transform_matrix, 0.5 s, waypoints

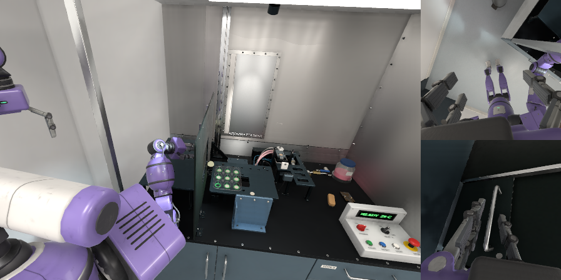R 507 -672 325, 1 -93 -38, -35 -36 87, 37. L 488 -25 584, 0 0 -100, 0 -100 0, 128. Camera -249 -136 891, 67 -57 -48, -63 -78 5
right matrix: 0.936 -0.352 0.014 0.507 -0.119 -0.356 -0.927 -0.672 0.331 0.866 -0.375 0.325; gripper: 0.037
left matrix: 1.000 0.002 0.000 0.488 0.002 -1.000 -0.001 -0.025 0.000 0.001 -1.000 0.584; gripper: 0.128

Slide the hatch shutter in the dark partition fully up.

right matrix: 0.935 -0.353 0.021 0.506 -0.113 -0.354 -0.928 -0.675 0.335 0.866 -0.371 0.324; gripper: 0.007
